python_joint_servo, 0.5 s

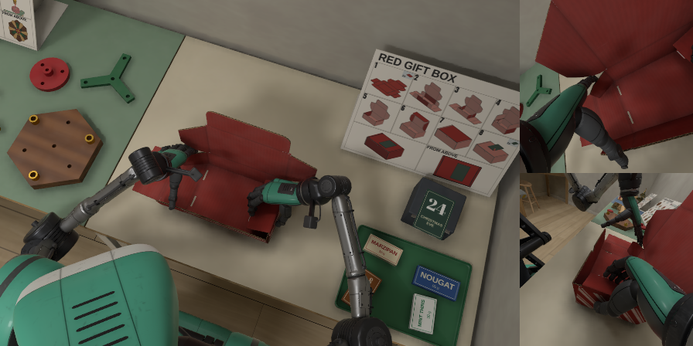R joints 59 44 -45 91 106 -86 -46, 469 -126 60, -31 15 -94, 7 99 13, 54, tips 15 12 125, 21 81 125, 4 82 125, -12 81 122, -27 84 109. L joints 43 25 -31 121 28 -111 51, 475 106 70, -21 -12 -97, -97 -11 23, 96, tips 17 29 115, 26 -141 99, 4 -153 101, -17 -145 98, -39 -123 85. Torso joints 181. Base. Camera 91 -219 1226, 38 12 -92, 34 -94 2
right.servo_j([1.030, 0.773, -0.785, 1.596, 1.850, -1.497, -0.795])
right.gripper.move(0.054)
right.move_thumb(0.015, 0.012, 0.125)
right.move_index(0.021, 0.081, 0.125)
right.move_middle(0.004, 0.082, 0.125)
right.move_ring(-0.012, 0.081, 0.122)
right.move_little(-0.027, 0.084, 0.109)
left.servo_j([0.745, 0.428, -0.535, 2.114, 0.481, -1.933, 0.883])
left.gripper.move(0.096)
left.move_thumb(0.017, 0.029, 0.115)
left.move_index(0.026, -0.141, 0.099)
left.move_middle(0.004, -0.153, 0.101)
left.move_ring(-0.017, -0.145, 0.098)
left.move_little(-0.039, -0.123, 0.085)
torso.move(0.181)
base.move(0.000, 0.000, 0.000)

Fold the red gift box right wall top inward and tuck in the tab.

right.servo_j([1.039, 0.773, -0.782, 1.602, 1.853, -1.506, -0.779])
right.gripper.move(0.053)
right.move_thumb(0.016, 0.013, 0.125)
right.move_ring(-0.013, 0.080, 0.121)
right.move_little(-0.027, 0.085, 0.109)
left.servo_j([0.692, 0.450, -0.592, 2.175, 0.344, -1.863, 0.957])
left.move_thumb(0.017, 0.032, 0.114)
left.move_index(0.028, -0.146, 0.094)
left.move_middle(0.004, -0.154, 0.101)
left.move_little(-0.038, -0.123, 0.085)
